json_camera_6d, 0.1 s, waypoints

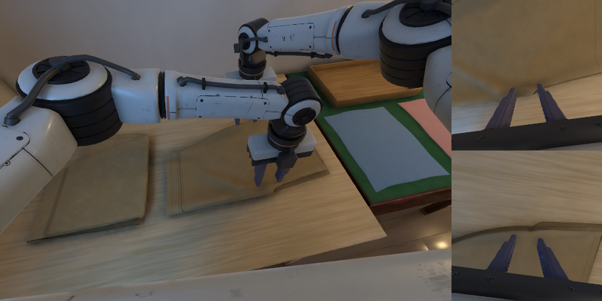R 66 -104 659, 0 58 81, 98 -17 12, 48. L 113 74 530, 0 58 81, 98 -16 12, 47. Base. Head -6 54. Camera 1310, 0 -58 -81
{"right": {"position": [0.066, -0.104, 0.659], "rotation": [-0.205, -0.794, 0.572, 0.979, -0.168, 0.117], "gripper": 0.048}, "left": {"position": [0.113, 0.074, 0.530], "rotation": [-0.199, -0.796, 0.571, 0.980, -0.161, 0.116], "gripper": 0.047}, "base": [0.000, 0.000, 0.000], "head": [-0.098, 0.950]}

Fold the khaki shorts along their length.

{"right": {"position": [0.067, -0.100, 0.665], "rotation": [-0.214, -0.795, 0.567, 0.977, -0.176, 0.122], "gripper": 0.049}, "left": {"position": [0.113, 0.078, 0.537], "rotation": [-0.186, -0.798, 0.573, 0.983, -0.152, 0.107], "gripper": 0.046}, "base": [0.000, 0.000, -0.001], "head": [-0.082, 0.945]}
